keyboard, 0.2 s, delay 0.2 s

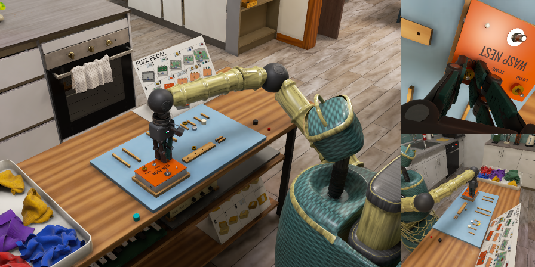R -138 997 1315, 0 100 -1, -67 -1 -74, 16. Base. Camera 1080, 0 57 83, 100 0 0

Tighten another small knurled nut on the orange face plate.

> e23 x6
